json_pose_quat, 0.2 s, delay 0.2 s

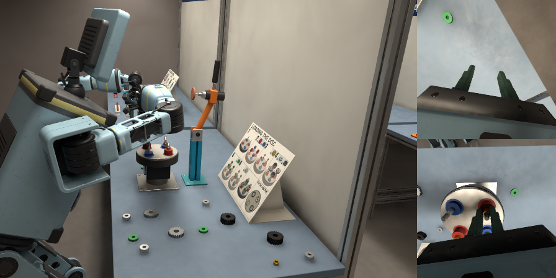R 443 123 190, 0 0 -100, 13 99 0, 17. L 526 423 193, 0 0 -100, -30 95 0, 52. Base. Camera -208 -1250 719, 55 77 -32, 82 -56 6
{"right": {"position": [0.443, 0.123, 0.190], "rotation": [0.000, -0.064, -0.998, -0.001], "gripper": 0.017}, "left": {"position": [0.526, 0.423, 0.193], "rotation": [0.000, -0.154, 0.988, 0.002], "gripper": 0.052}, "base": [0.000, 0.000, 0.000]}

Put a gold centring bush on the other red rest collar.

{"right": {"position": [0.443, 0.123, 0.185], "rotation": [0.000, -0.064, -0.998, 0.000], "gripper": 0.000}}
